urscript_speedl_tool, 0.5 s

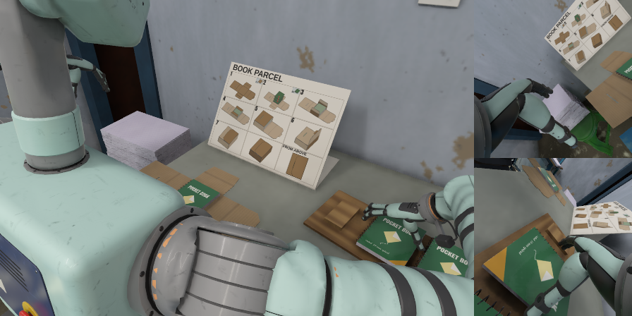R 363 575 498, 5 100 7, -71 -1 70, 81, tips 13 -27 93, 18 105 94, 4 106 95. L -386 331 759, 0 100 0, -56 0 -83, 81, tips 13 10 103, 18 -89 104, 3 -89 105. Base. Camera 1433, 0 58 82, 100 0 0

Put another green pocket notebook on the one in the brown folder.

speedl(in_tool([0.002, 0.015, 0.017, 0.00, 0.00, 0.00]), a=5) # right
rq_move(0) # right
set_thumb([0.000, 0.000, 0.000]) # right
set_index([0.000, 0.000, 0.000]) # right
set_middle([0.000, 0.000, 0.000]) # right
speedl(in_tool([0.000, 0.001, 0.000, 0.00, 0.00, 0.00]), a=5) # left
rq_move(0) # left
set_thumb([0.000, 0.000, 0.000]) # left
set_index([0.000, 0.000, 0.000]) # left
set_middle([0.000, 0.000, 0.000]) # left
set_base([0.000, 0.000, 0.000])
